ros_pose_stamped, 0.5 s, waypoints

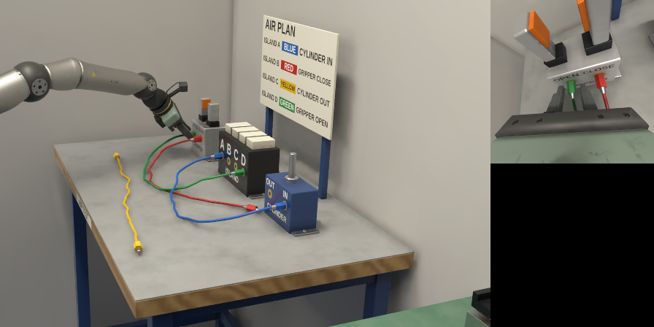R 854 325 68, 67 19 -72, -5 -95 -30, 31. Camera 215 -1572 626, 38 87 -31, 92 -39 3
pose: {position: {x: 0.8535, y: 0.3245, z: 0.0684}, orientation: {x: -0.924, y: 0.077, z: -0.351, w: 0.131}}
gripper: {position: 0.0305}

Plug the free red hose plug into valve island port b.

pose: {position: {x: 0.8287, y: 0.3094, z: 0.0973}, orientation: {x: -0.924, y: 0.091, z: -0.351, w: 0.120}}
